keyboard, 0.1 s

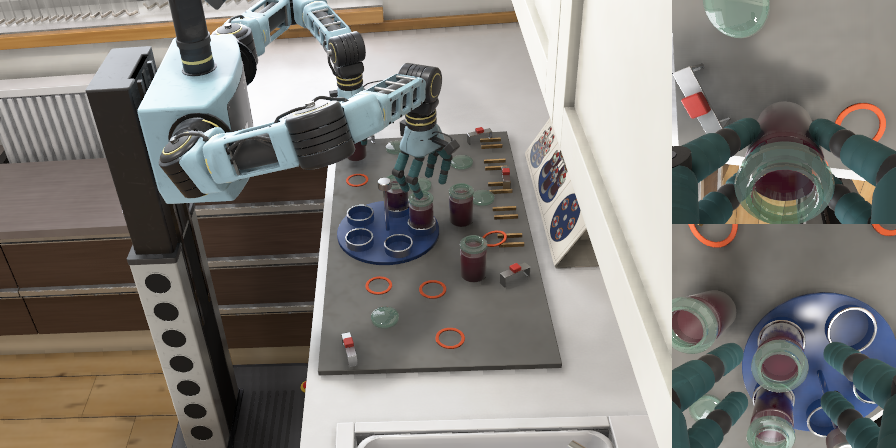R 89 919 1362, 1 100 0, -75 1 -66, 50, tips 18 -33 131, 19 33 131, -19 33 131, -19 -33 131. L -48 978 1664, 0 100 0, 9 0 -100, 30, tips 19 23 131, 19 -23 131, -19 -25 131, -19 25 131. Base. Camera 1064, -6 59 80, 100 9 0

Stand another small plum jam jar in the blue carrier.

R> d10 f4 s18 e2 z4 L> d1 r2 s21 x15 thumb 0 -1 0 index 0 2 -1 middle 0 2 0 ring 0 -2 0
